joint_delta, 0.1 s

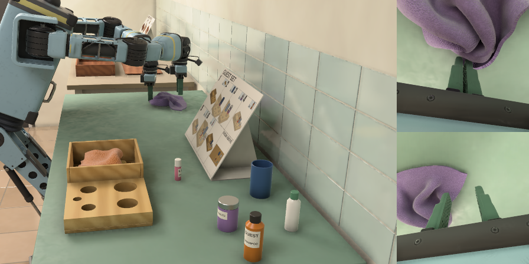R joints 107 4 -82 50 79 -90 53, 630 -53 895, 0 0 -100, -14 -99 0, 40. L joints 113 19 -106 87 -91 73 -129, 522 73 834, 0 0 -100, -29 -96 0, 3. Torso joints 419. Base. Camera 89 -1986 1391, 29 90 -33, 95 -30 2

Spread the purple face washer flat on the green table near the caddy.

R478491472493501538507500 L520531504550505511516497 T499 B500500500
